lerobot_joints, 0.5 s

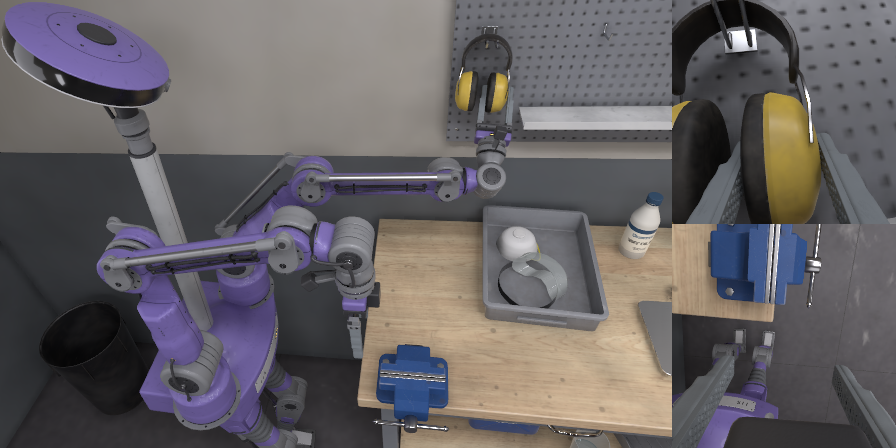R joints 0 -6 73 0 86 0, 380 -178 317, 0 0 -100, 0 -100 0, 80. L joints 5 42 88 58 -83 96, 663 431 496, 10 85 52, 100 -8 -5, 51. Torso joints 332. Camera 485 -720 1109, -17 72 -68, 99 15 -9
{"right_j1.pos": 0.1, "right_j2.pos": -5.8, "right_j3.pos": 73.3, "right_j4.pos": 0.0, "right_j5.pos": 86.0, "right_j6.pos": 0.0, "right_grip.pos": 100, "left_j1.pos": 4.7, "left_j2.pos": 41.5, "left_j3.pos": 87.9, "left_j4.pos": 58.2, "left_j5.pos": -82.5, "left_j6.pos": 95.8, "left_grip.pos": 63, "t1.pos": 332.5}

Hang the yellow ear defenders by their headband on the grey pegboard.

{"right_j1.pos": -0.1, "right_j2.pos": -5.7, "right_j3.pos": 73.2, "right_j4.pos": -0.1, "right_j5.pos": 85.9, "right_j6.pos": 0.2, "right_grip.pos": 100, "left_j1.pos": 4.9, "left_j2.pos": 41.7, "left_j3.pos": 88.5, "left_j4.pos": 58.3, "left_j5.pos": -82.3, "left_j6.pos": 96.3, "left_grip.pos": 43, "t1.pos": 332.2}
